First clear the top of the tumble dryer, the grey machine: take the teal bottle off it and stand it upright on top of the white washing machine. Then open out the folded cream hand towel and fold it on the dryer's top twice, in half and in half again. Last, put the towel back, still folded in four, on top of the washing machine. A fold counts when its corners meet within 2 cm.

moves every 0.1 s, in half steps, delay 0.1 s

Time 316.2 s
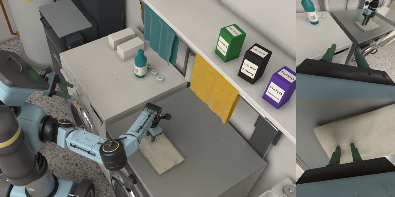C551 R514854474500600500554500416032e475788411 L413825520588547498494507400058e313839558

R500502500500500500497
hold
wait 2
R500502500500500500505
hold
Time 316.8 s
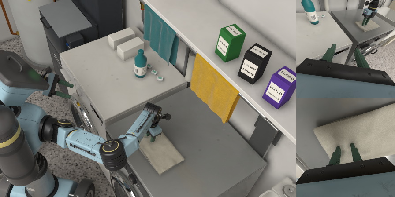C551 R514854474500600500554499416031e475788411 L413825520588547498494507400058e313839558

R500504500
hold
R500504500
R500504500
R500504500
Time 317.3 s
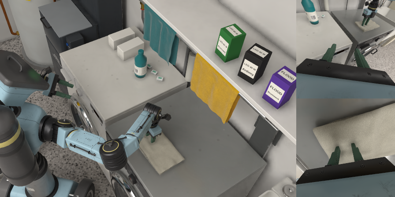C551 R514855474500600500554499416036e475788411 L413825520588547498494507400058e313839558

R500504500
R500506500
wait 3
R500504500500500500490
R500504500500500500490
